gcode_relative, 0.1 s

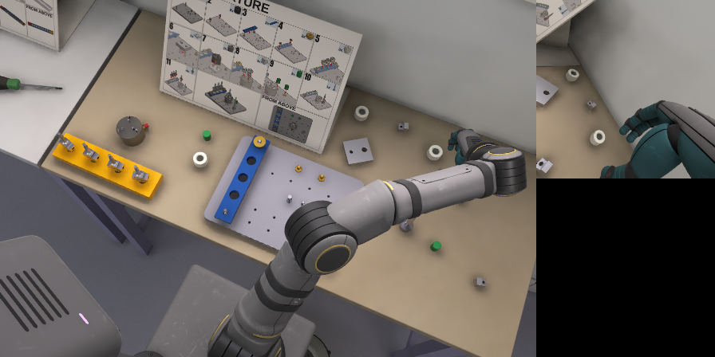R 559 -206 166, -1 0 -100, 94 33 -1, 42, tips 12 12 104, 18 67 105, 3 67 105. Base. Camera 9 -63 1126, 34 16 -93, 44 -90 1

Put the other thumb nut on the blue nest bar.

G91 G1 X1.7 Y-11.2 Z-0.3 A0.0 B0.1 C1.1 S42.0
